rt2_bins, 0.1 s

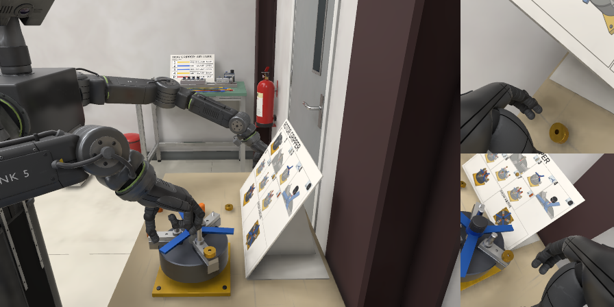R 442 -301 211, 0 0 -100, 91 42 0, 51, tips 13 7 104, 20 71 105, 5 71 105, -8 34 55, -18 33 50. L 679 291 44, 1 0 -100, -96 27 -1, 55, tips 13 -5 104, 20 -73 106, 6 -73 105, -8 -34 56, -18 -33 50. Base. Camera 535 -759 542, 1 93 -38, 100 -2 -1

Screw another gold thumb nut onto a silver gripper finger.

0 128 128 128 128 128 128 93 128 128 128 128 128 128 128 128 128 128 128 128 128 128 128 128 127 125 128 128 128 107 128 126 128 128 129 128 128 130 128 128 128 128 128 128 128 128 128 128
